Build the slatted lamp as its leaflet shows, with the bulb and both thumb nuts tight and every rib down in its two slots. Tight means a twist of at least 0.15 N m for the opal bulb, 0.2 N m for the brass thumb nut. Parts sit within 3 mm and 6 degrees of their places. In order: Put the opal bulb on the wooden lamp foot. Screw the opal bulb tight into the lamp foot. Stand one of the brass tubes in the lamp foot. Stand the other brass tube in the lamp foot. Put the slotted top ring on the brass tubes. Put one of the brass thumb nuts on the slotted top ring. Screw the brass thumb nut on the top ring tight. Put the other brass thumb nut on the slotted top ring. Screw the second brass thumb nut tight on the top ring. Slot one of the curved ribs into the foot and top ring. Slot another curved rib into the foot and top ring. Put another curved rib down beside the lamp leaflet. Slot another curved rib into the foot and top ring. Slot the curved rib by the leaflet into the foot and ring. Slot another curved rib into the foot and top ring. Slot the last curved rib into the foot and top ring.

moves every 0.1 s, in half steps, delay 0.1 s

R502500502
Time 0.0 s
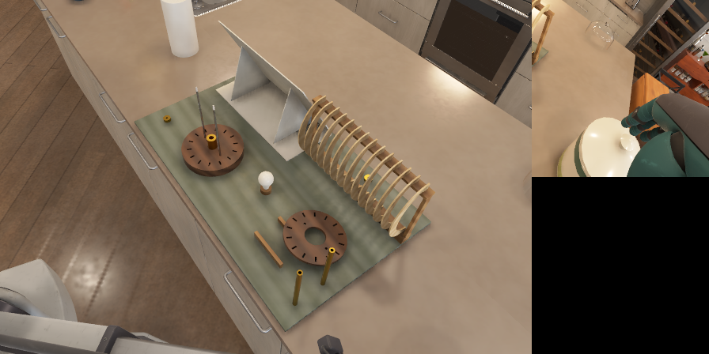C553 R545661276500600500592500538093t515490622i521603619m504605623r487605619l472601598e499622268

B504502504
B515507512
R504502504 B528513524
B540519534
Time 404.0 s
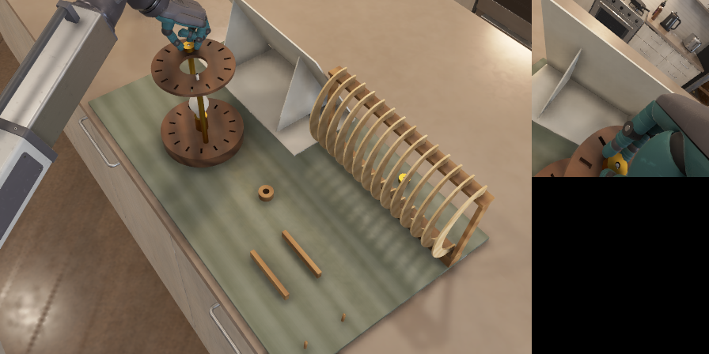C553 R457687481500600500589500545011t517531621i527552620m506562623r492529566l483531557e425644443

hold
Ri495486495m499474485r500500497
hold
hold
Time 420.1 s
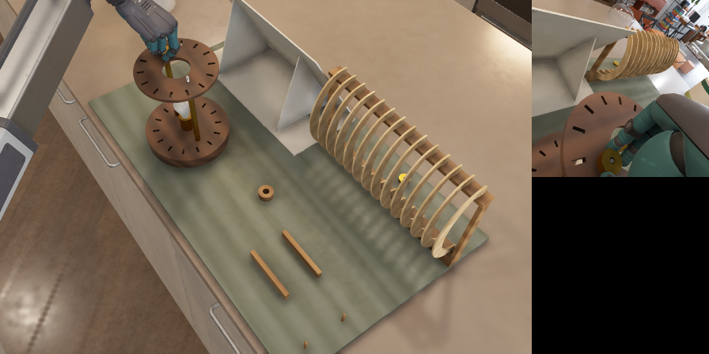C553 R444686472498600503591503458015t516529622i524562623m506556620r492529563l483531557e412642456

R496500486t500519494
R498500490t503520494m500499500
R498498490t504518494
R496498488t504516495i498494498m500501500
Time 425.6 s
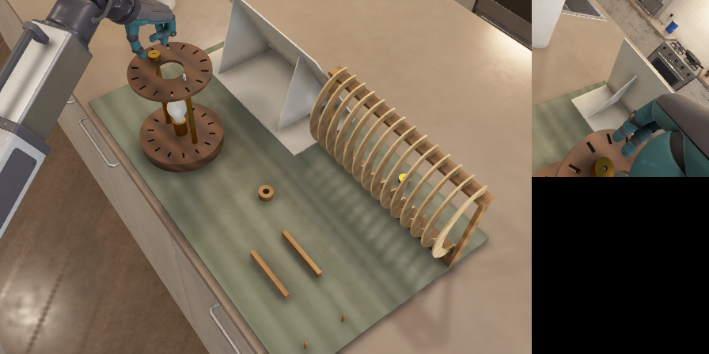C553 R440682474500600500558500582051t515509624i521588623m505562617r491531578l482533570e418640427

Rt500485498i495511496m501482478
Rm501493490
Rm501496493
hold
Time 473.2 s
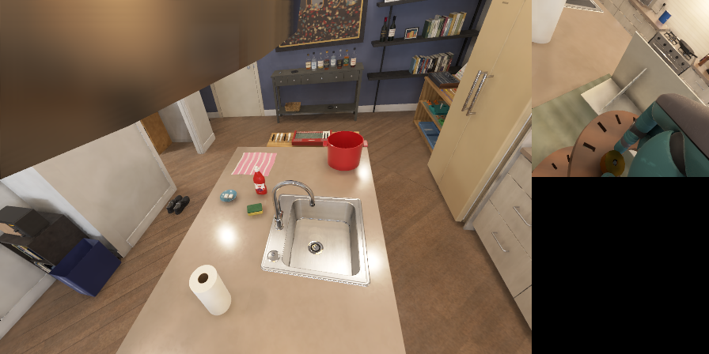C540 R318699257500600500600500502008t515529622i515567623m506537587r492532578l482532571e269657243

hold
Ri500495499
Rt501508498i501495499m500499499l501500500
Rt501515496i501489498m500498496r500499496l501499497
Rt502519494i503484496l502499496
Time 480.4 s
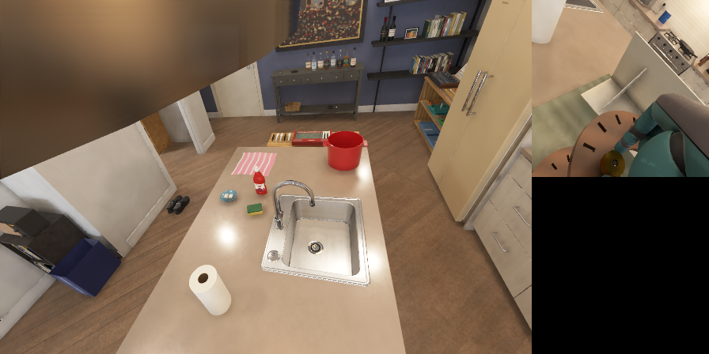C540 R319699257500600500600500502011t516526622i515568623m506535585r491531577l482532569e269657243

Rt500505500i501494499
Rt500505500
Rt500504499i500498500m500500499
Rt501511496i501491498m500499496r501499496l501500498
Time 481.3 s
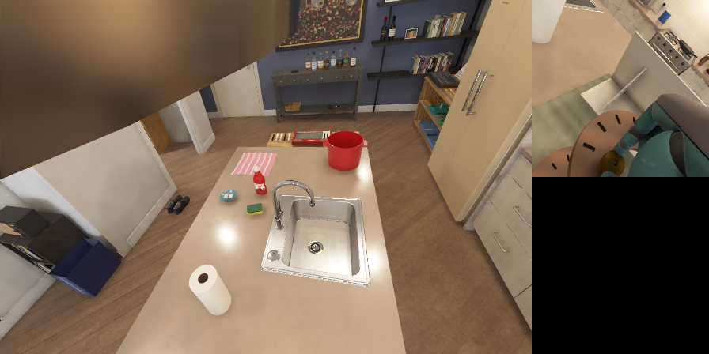C540 R319699257500600500600500502004t516529622i516564622m507534581r492530574l484531565e269657243

Rm500499496r500499496l501499496
Rm500499496r500499496
Rm500499496r500499496l500500498
Rm500499496r500499496
hold
Rm500500497r500500496l500501499
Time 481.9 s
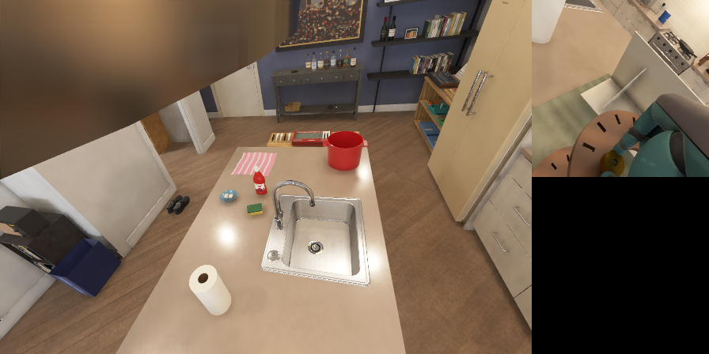C540 R319699257500600500600500502003t516529622i516564623m507532573r492528568l483530559e269657243

hold
hold
Rm500501497r500500497l500501499
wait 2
Rt501515495i502485496m500500502r500500502l500500501
Rt500499499i500501500m500500504r500500504l500500503
Rt499495500i500505501m500500505r500501505l500500504
Rt495496500i505504501m500501505r500501504l500500504
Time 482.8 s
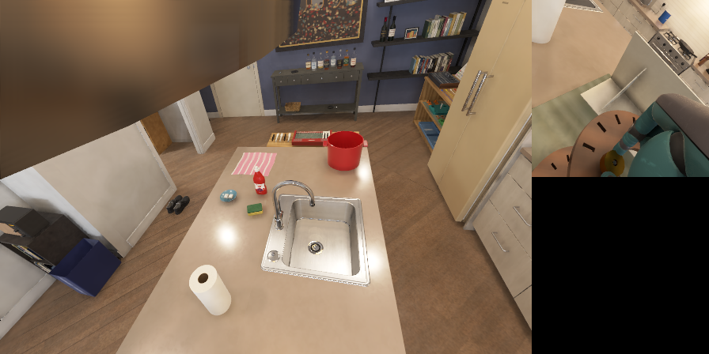C540 R319699257500600500600500502006t516528621i516565623m507533573r492528567l483531558e269657243

Rt489500500i511500500r500501503l500500503
Rt486505500i514495499m500501503r500500503l500500503
Rt488508500i512493499r500500503
Rt497510500i504491499m500501502
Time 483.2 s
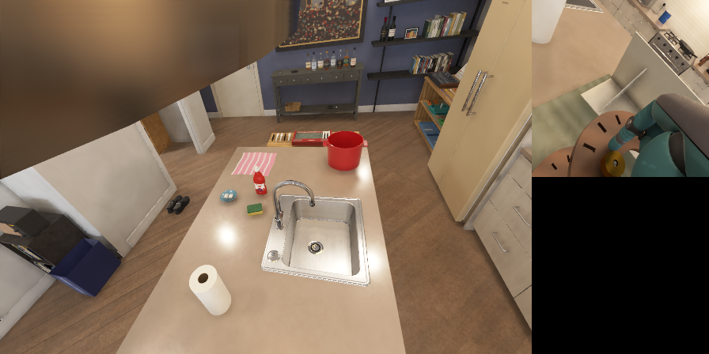C540 R319699257500600500600500502006t503528622i528564623m507534577r492529572l483531562e269657243

Rt507514498i495486497m500501502r500501502l500500501
Rt513517496i490482494
Rt515512498i491485495l500501501
Rt515512497m500500501
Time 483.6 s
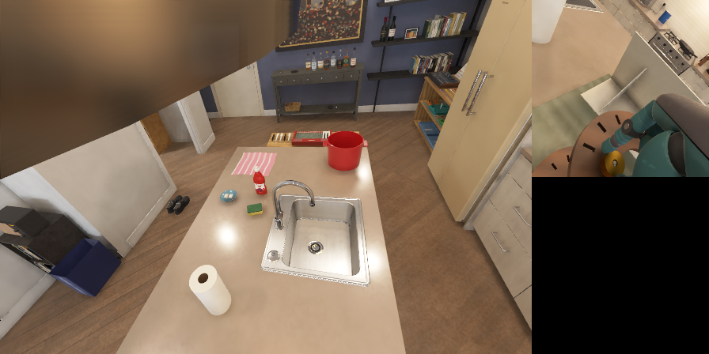C540 R319699257500600500600500502000t504534622i528558622m507535579r492530574l483532564e269657243

Rr500500501l500500501
Rt515514495i493485495l500500501
Rt515514494i492484494m500500501
Rt515515493
Rt516517493i494483494
Rt515518493i496482494
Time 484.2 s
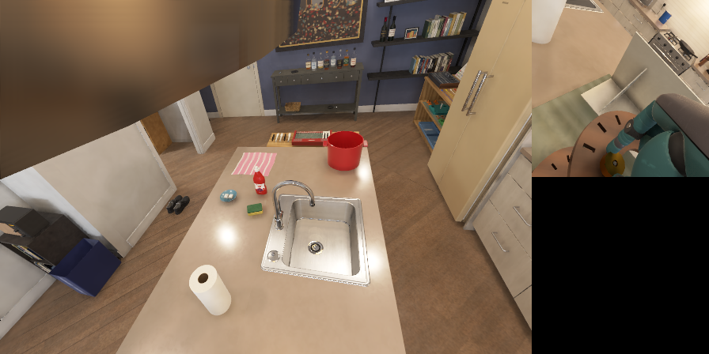C540 R319699257500600500600500502000t506532621i522561622m507535580r492530575l483532565e269657243

hold
Rt511497500i495502500
Rt511494500i498504500
Rt508493500i499506501
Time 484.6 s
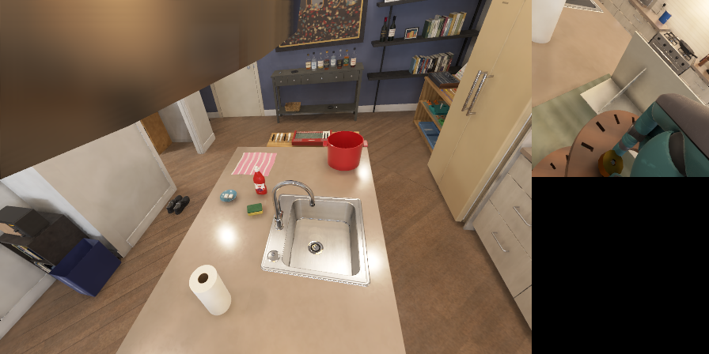C540 R319699256500600500600500502004t511530622i516563622m507535580r492530575l483532565e269657243

Rt501496500i502504501
Rt492500500i508501501
Rt485504500i513496500
Rt485508500i514493499
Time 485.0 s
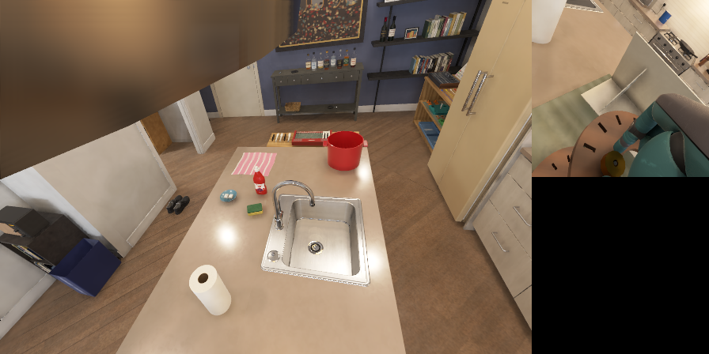C540 R319699257500600500600500502011t511525622i520568623m507535581r492530575l483532565e269657243

Rt492509500i508492499
Rt503512499i499488498
Rt511516497i492483495
Rt514517496i491482494
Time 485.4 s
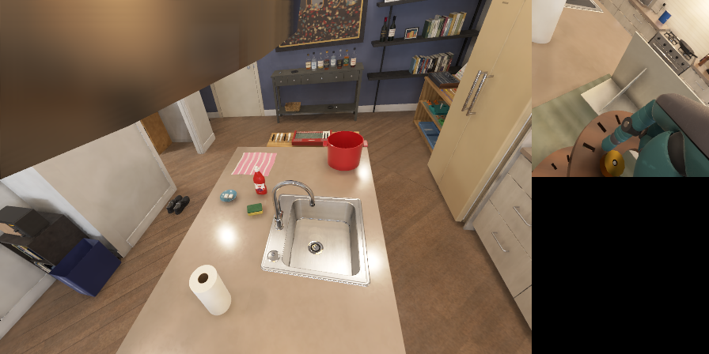C540 R319699257500600500600500502000t502535622i530558622m507535581r492530575l483532565e269657243

Rt515512497i492486495
Ri492486495
Rt514513496
Rt514513495
Rt515514494i494484495
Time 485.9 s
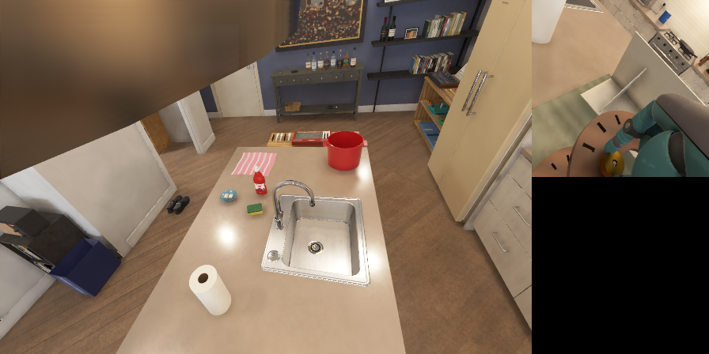C540 R319699257500600500600500502000t505534622i526559622m507535581r492530575l483532565e269657243

Rt515515493i494484494
hold
Rt514517493i496483494
hold
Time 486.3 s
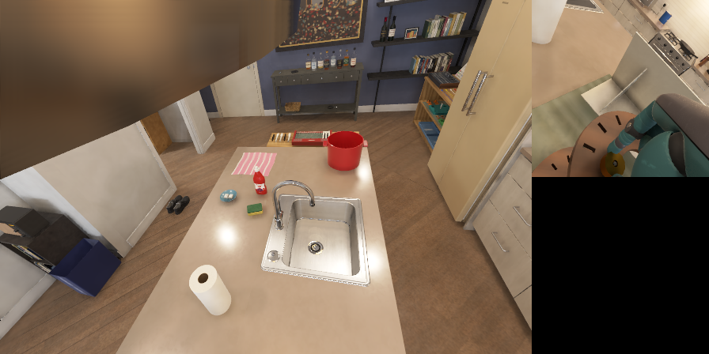C540 R319699257500600500600500502001t506532621i521561622m507535581r492530575l483532565e269657243

Rt509513496i497487496
Rt506501499i498499499
Rt505493501i500506500
Ri500506500
Rt504495501i498504500
Rt504498500i497502500
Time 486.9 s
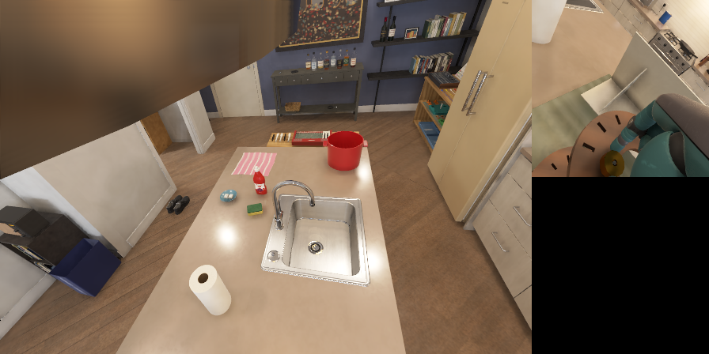C540 R319699257500600500600500502010t511526622i521567623m507535581r492530575l483532565e269657243

Rt504499500i496501500
Rt499500500i501500500
Rt500501500i499501500m500501503r500500501l500500501
Rt501501500i498501500m499502506r499501503l500501505
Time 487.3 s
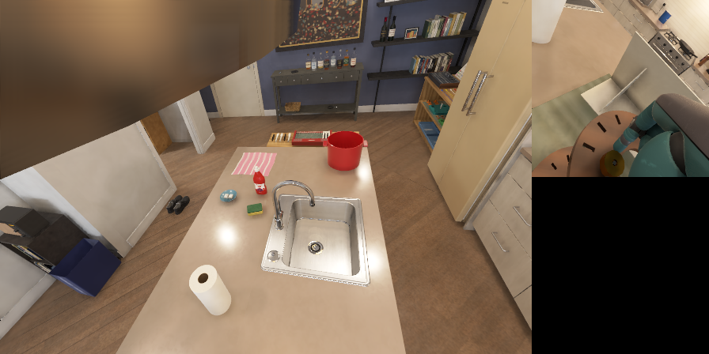C540 R319699257500600500600500502012t513525622i518569623m507535582r492530576l483532565e269657243

Rl500501506
R503488497t501498500i498503500
R503464500m500500501
R497442492500502500500t500498500
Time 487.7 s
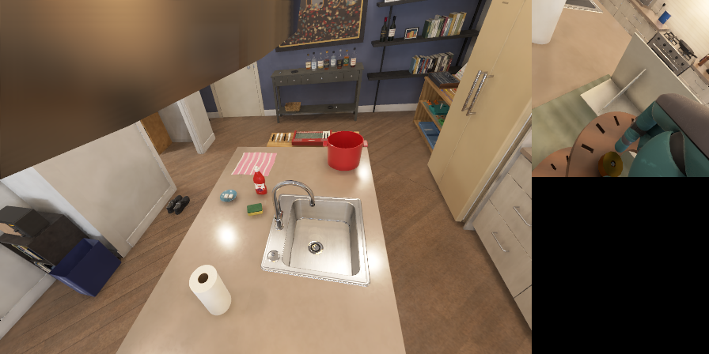C540 R319696257500600500600500502015t515524622i515571623m506537586r491531579l482532570e269654244

R481428473500508500500
R470426450501514498500l500500501
R466434433501520498500
R463444420500524500500
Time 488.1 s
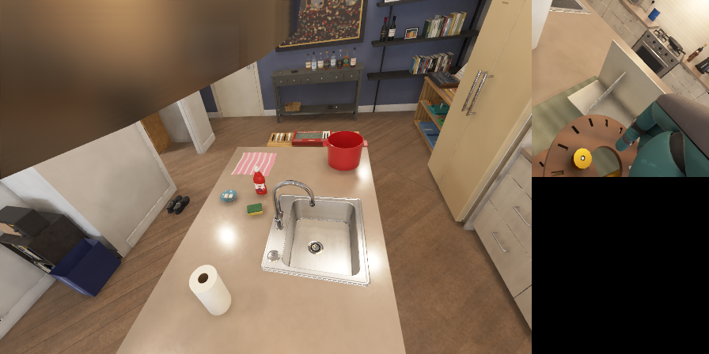C540 R312680247501600501600499490016t515523622i515572623m506537587r491531579l482532570e264643238

R460456412499528502500
R461468405499532502500
R465478400499536504500
R466486399498538506500
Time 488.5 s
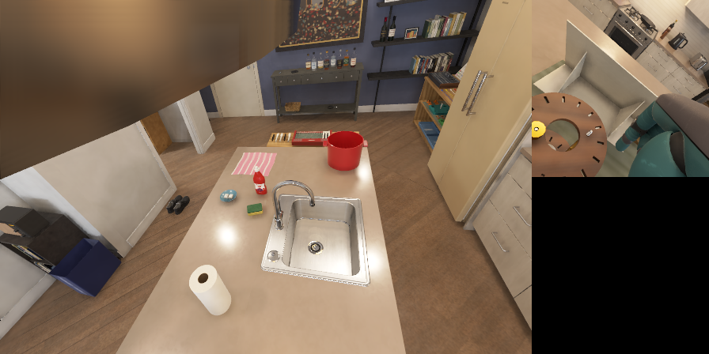C540 R305674230500600501596500471016t515523622i515572623m506537587r491531579l482532570e256637228

R468490400496538505500
R466490405496538505500
R465490406496538505500
R467492407496538502500
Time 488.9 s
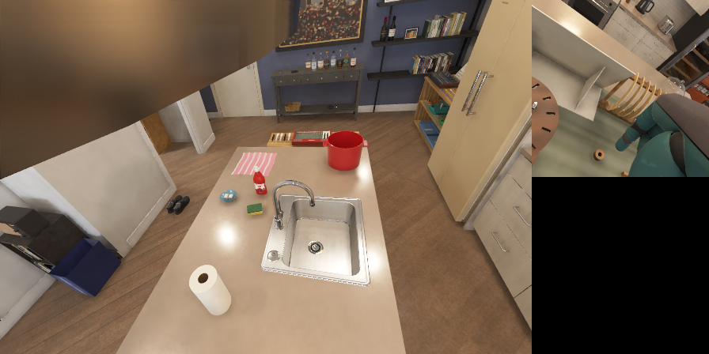C540 R297672211497600499584502446016t515523622i515572623m506537587r491531579l482532570e252635218

R467494407496538502500
R467494410496540502500
R470494413496538502500
R470496416494538500500
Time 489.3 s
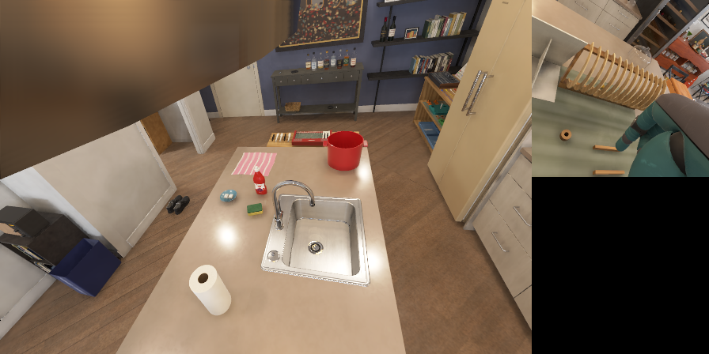C540 R290670193497600498567501425016t515523622i515572623m506537587r491531579l482532570e250634209

R469498417493538499500
R466498417494538498500
R462496419494538498500
R459494419494538498500
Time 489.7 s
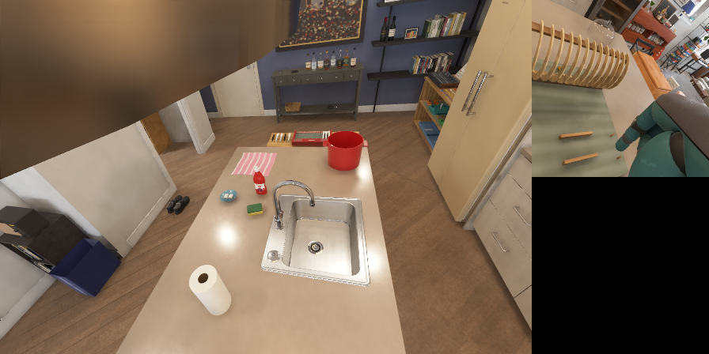C540 R282669176498600496544497410016t515523622i515572623m506537587r491531579l482532570e247634201

R459494425493538499500
R458496426493538499500
R460496428493538496500
R460494428491538495500
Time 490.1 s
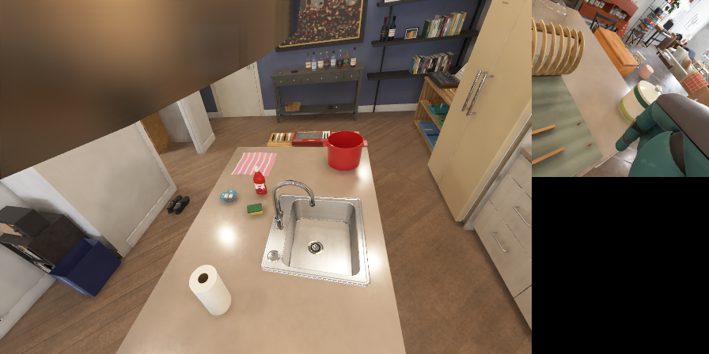C540 R273668162499600492519493402016t515523622i515572623m506537587r491531579l482532570e244634193

R458494429490538496500
R462496437491534498500
R473496452493524499500
R485498468496516499500
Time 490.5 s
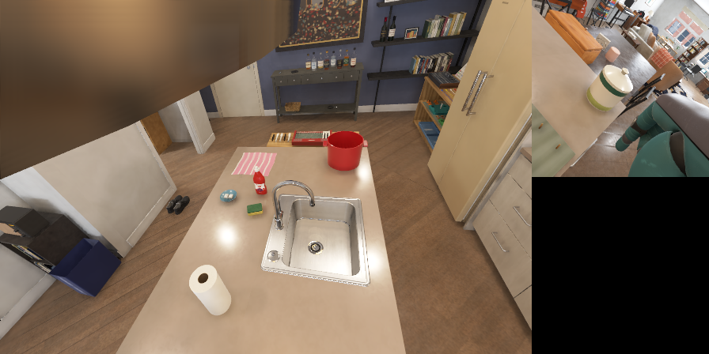C540 R264666149499599487495487401016t515523622i515572623m506537587r491531579l482532570e243635186

R493500483
hold
R503500497499500502500
hold
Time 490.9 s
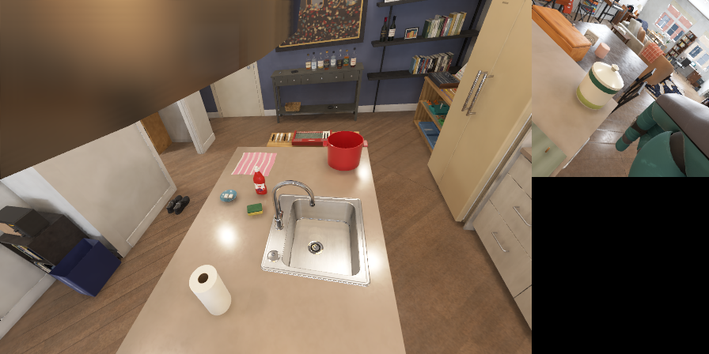C540 R264666148499599486493486401016t515523622i515572623m506537587r491531579l482532570e243635185

hold
R501502498
hold
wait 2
R511502496502490501500
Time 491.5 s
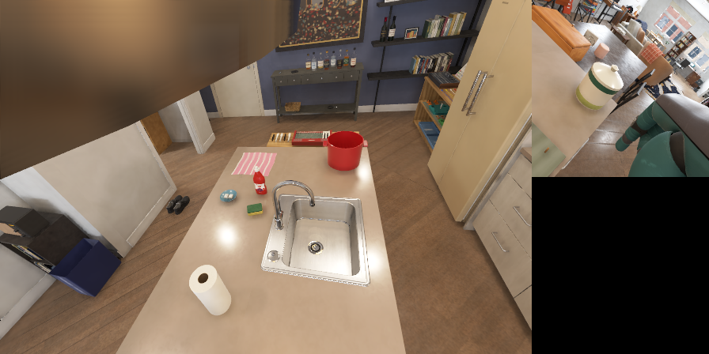C540 R264666148499599486493486401016t515523622i515572623m506537587r491531579l482532570e243635185

R521504494504480501500
R529506494506470500500
R534506495507466501500
R537504497506462502500
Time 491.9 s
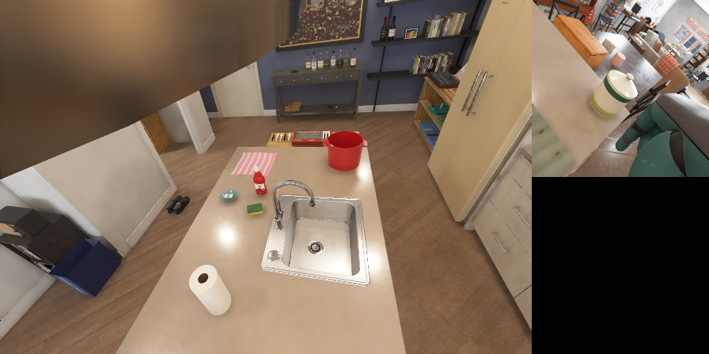C540 R269667147500599490512490401016t515523622i515572623m506537587r491531579l482532570e242635183

R537504500504460501500
R534504503506460500500
R530502505506460500500
R530500508504460501500
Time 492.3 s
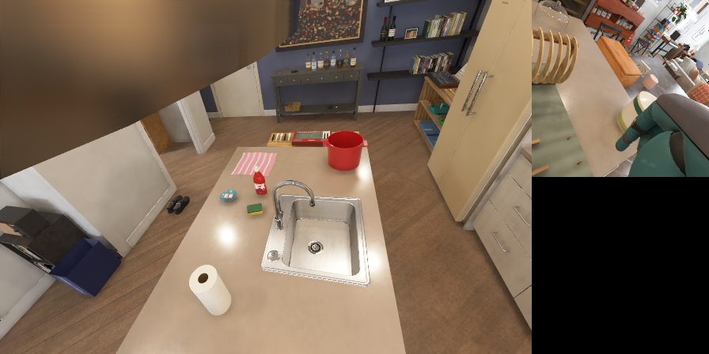C540 R276668148501600494539494408016t515523622i515572623m506537587r491531579l482532570e241635180

R529502509503460500500
R528502514504462498500
R525500517504460498500
R524498518503460500500
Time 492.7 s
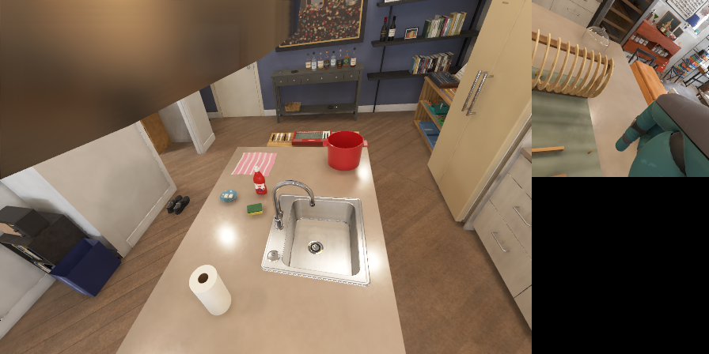C540 R281668151502600496564496423016t515523622i515572623m506537587r491531579l482532570e241634177

R523498520503460500500
R521500521503462500500
R517500523501460498500
R516498524501460498500
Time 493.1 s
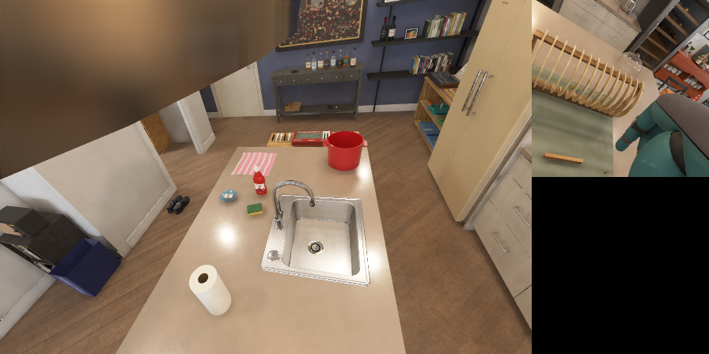C540 R286668156503600498583496444016t515523622i515572623m506537587r491531579l482532570e240634175

R516498527501462498500
R515498529500462497500
R512498532500460497500
R509498532500460497500
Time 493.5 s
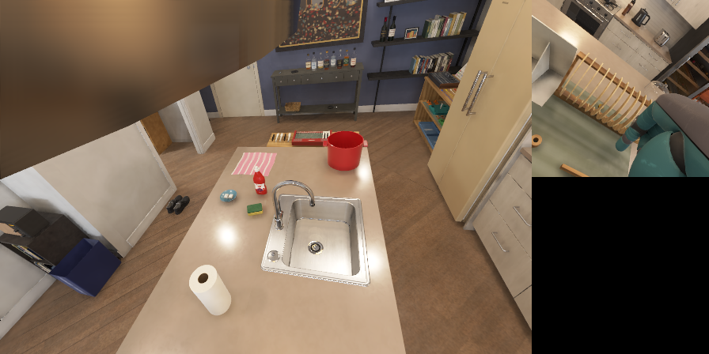C540 R288667163505600499595495470016t515523622i515572623m506537587r491531579l482532570e240634174

R508498533500462497500
R507496535500462497500
R505494536501460496500
R505496536501460496500
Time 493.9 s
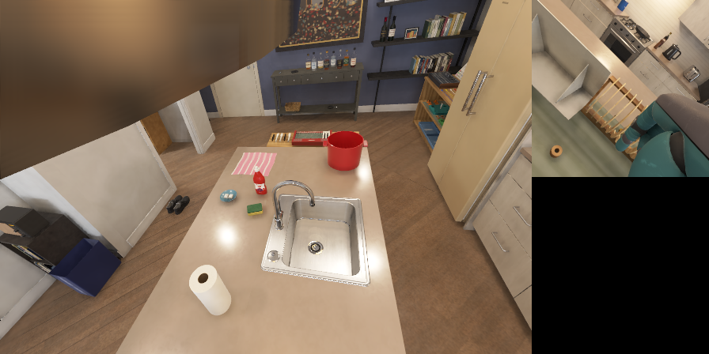C540 R290666170507600499600493498016t515523622i515572623m506537587r491531579l482532570e239634174

R504498538500460497500
R500500540498462499500
R499500541500462500500
R497500540502460501500
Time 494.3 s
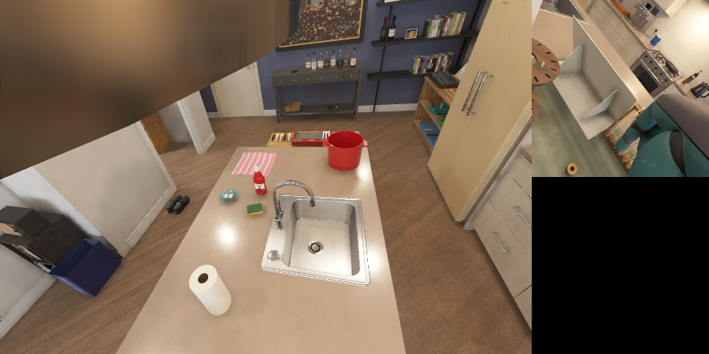C540 R290666179509600500596491526016t515523622i515572623m506537587r491531579l482532570e241634174

R497502537502460501500
R494502534502462501500
R491502535502462501500
R490502536502460501500
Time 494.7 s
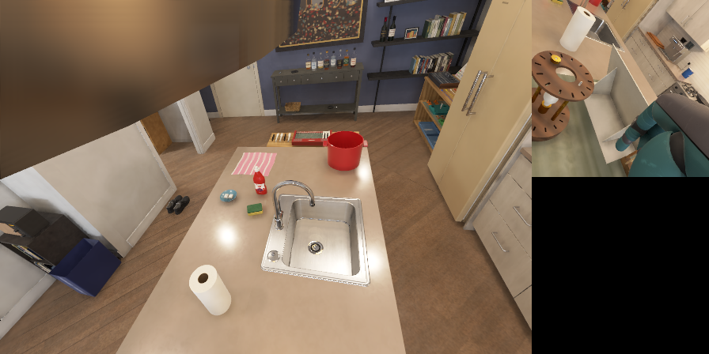C540 R288666188508600503585492552016t515523622i515572623m506537587r491531579l482532570e243633174

R488502535502460501500
R487502534502462501500
R484502534503460503500
R485502527503466503500
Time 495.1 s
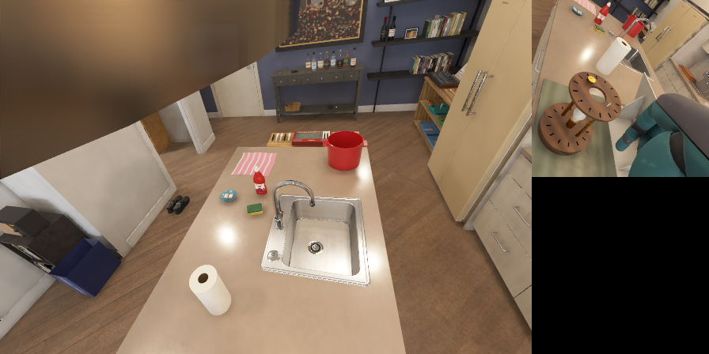C540 R285667196506600505566492574016t515523622i515572623m506537587r491531579l482532570e246633175

R491502513502480501500
hold
R501500498502498501500
hold
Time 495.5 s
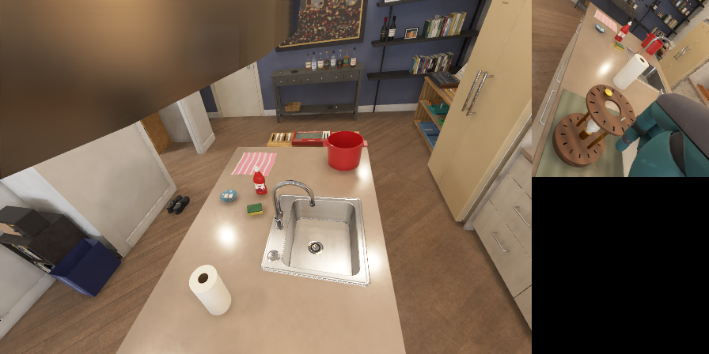C540 R283667198505600506559492580016t515523622i515572623m506537587r491531579l482532570e248633175

hold
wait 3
B501502502
B502508507
B504516514
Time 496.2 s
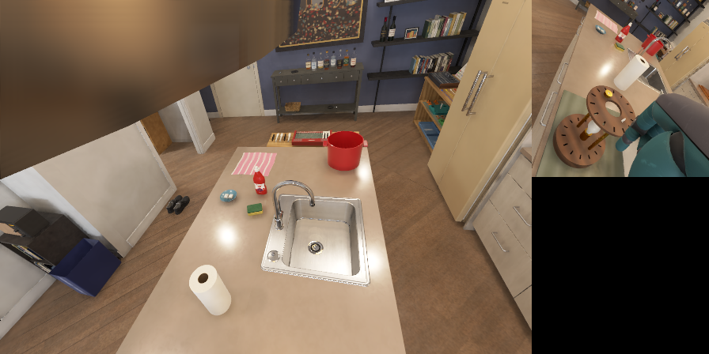C540 R284667199505600507559491581016t515523622i515572623m506537587r491531579l482532570e249633177

B507525521
B509533528
B511542535
B512549542
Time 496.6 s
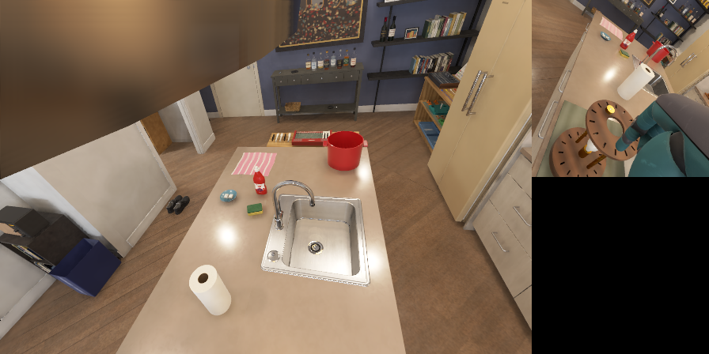C540 R289667218505600507553491584016t515523622i515572623m506537587r491531579l482532570e257633197

B514555548
B515560552
B516565555
B516568557
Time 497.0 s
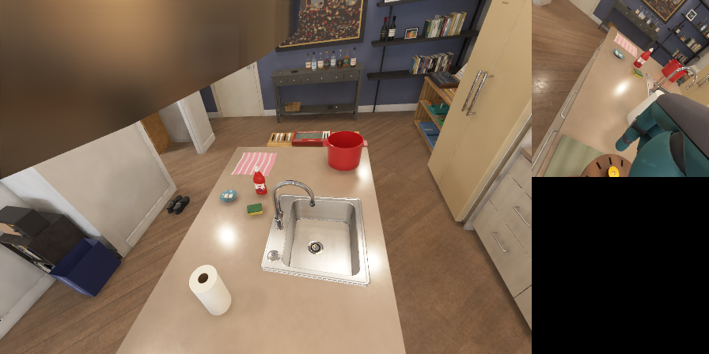C540 R297667266503600508539492592016t515523622i515572623m506537587r491531579l482532570e267633236

B516570560
B517570561
B517571561
B516570559
